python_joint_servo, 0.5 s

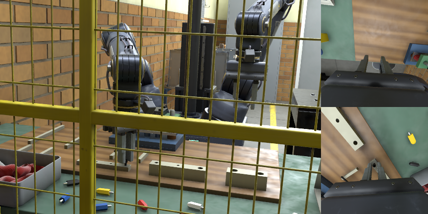R joints -16 69 7 39 -26 80 -35, 645 -31 46, 0 0 -100, 87 -50 0, 15. L joints -6 11 0 102 -21 70 14, 414 239 165, 0 0 -100, 0 -100 0, 37. Torso joints 480. Base. Camera 1566 296 376, -95 -25 -20, -26 96 4
right.servo_j([-0.275, 1.205, 0.129, 0.678, -0.459, 1.397, -0.612])
right.gripper.move(0.015)
left.servo_j([-0.107, 0.196, -0.004, 1.780, -0.372, 1.221, 0.244])
left.gripper.move(0.037)
torso.move(0.480)
base.move(0.000, 0.000, 0.000)

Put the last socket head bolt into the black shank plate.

right.servo_j([-0.279, 1.194, 0.129, 0.675, -0.457, 1.412, -0.614])
right.gripper.move(0.000)
